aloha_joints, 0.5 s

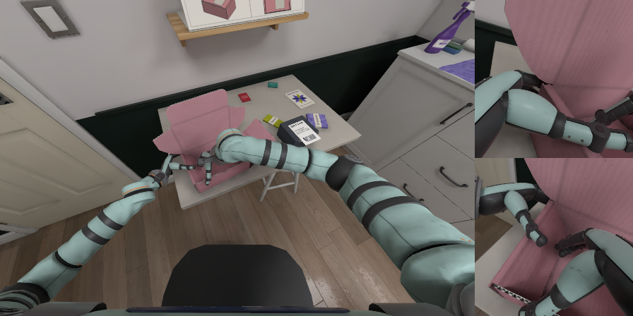R joints 65 21 -64 95 73 -75 88, 421 122 811, -41 31 -86, 86 44 -25, 81, tips 15 -10 102, 17 91 103, 3 88 106. L joints 5 44 -23 115 18 -23 106, 479 180 805, 38 -83 -40, -91 -41 -1, 77, tips 55 22 88, 26 -67 106, 1 -66 102. Torso joints 206. Base. Head 0 47. Camera 157 0 1314, 55 0 -84, 0 -100 0
[0.093, 0.764, -0.400, 2.005, 0.312, -0.400, 1.859, 0.95, 0.055, 0.022, 0.088, 0.026, -0.067, 0.106, 0.001, -0.066, 0.102, 1.139, 0.359, -1.109, 1.659, 1.268, -1.309, 1.529, 1.00, 0.015, -0.010, 0.102, 0.017, 0.091, 0.103, 0.003, 0.088, 0.106, 0.206, 0.000, 0.000, 0.000, 0.002, 0.821]

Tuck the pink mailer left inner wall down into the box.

[0.114, 0.802, -0.425, 1.986, 0.342, -0.360, 1.857, 0.89, 0.050, 0.022, 0.090, 0.025, -0.061, 0.105, 0.001, -0.063, 0.102, 1.165, 0.328, -1.097, 1.544, 1.452, -1.292, 1.347, 0.89, 0.014, -0.005, 0.103, 0.018, 0.087, 0.104, 0.003, 0.089, 0.105, 0.206, 0.000, 0.000, 0.000, 0.005, 0.821]
